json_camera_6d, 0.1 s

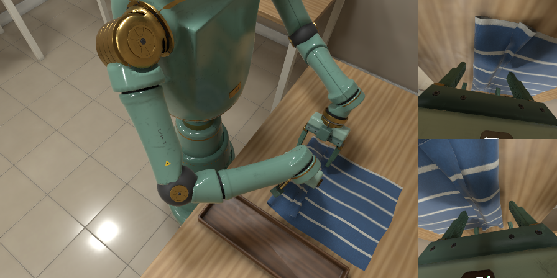R 272 106 928, 28 22 94, -80 -49 35, 92. L 325 47 965, -23 79 57, 79 49 -36, 92. Base. Camera 878, 0 -54 -84
{"right": {"position": [0.272, 0.106, 0.928], "rotation": [-0.533, 0.845, -0.041, -0.799, -0.488, 0.351], "gripper": 0.092}, "left": {"position": [0.325, 0.047, 0.965], "rotation": [0.564, -0.368, 0.740, 0.792, 0.493, -0.359], "gripper": 0.092}, "base": [0.000, 0.000, 0.000]}

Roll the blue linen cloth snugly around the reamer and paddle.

{"right": {"position": [0.276, 0.114, 0.940], "rotation": [-0.540, 0.841, -0.038, -0.799, -0.498, 0.337], "gripper": 0.092}, "left": {"position": [0.325, 0.059, 0.975], "rotation": [0.551, -0.379, 0.744, 0.797, 0.504, -0.333], "gripper": 0.092}, "base": [0.000, 0.000, 0.000]}
